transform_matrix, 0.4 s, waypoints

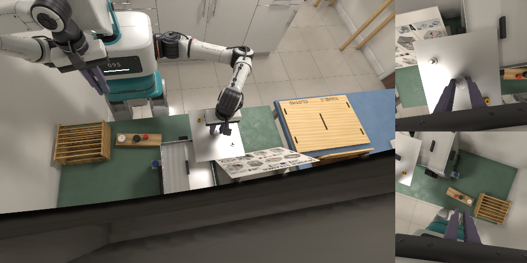R 302 -19 501, 8 4 -100, 15 -99 -3, 12. L 431 381 302, 0 0 -100, -2 -100 0, 31. Base. Camera 723 187 1056, -37 14 -92, 18 98 8
right matrix: 0.985 0.149 0.082 0.302 0.146 -0.988 0.041 -0.019 0.087 -0.029 -0.996 0.501; gripper: 0.012
left matrix: 1.000 -0.021 -0.004 0.431 -0.021 -1.000 0.001 0.381 -0.004 -0.001 -1.000 0.302; gripper: 0.031
base: 0.000 0.000 0.000

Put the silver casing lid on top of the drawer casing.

right matrix: 0.985 0.150 0.083 0.302 0.147 -0.988 0.042 -0.020 0.088 -0.029 -0.996 0.501
left matrix: 1.000 -0.023 -0.002 0.521 -0.023 -1.000 -0.001 0.275 -0.002 0.001 -1.000 0.298; gripper: 0.000
